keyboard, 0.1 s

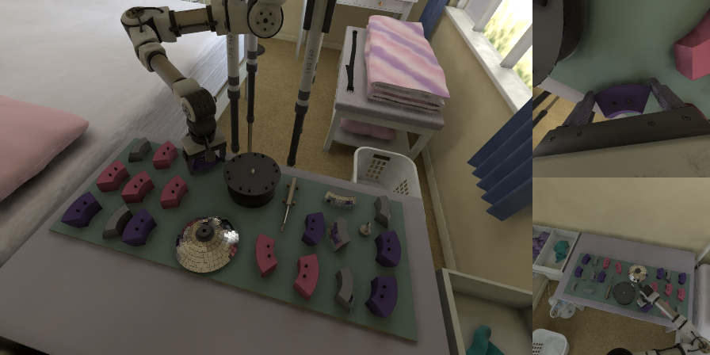R -146 572 525, -4 100 7, -83 1 -56, 95. Base. Camera 604, 5 76 64, 100 -7 0

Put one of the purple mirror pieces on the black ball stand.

> r2 w1 k3 l2 x4
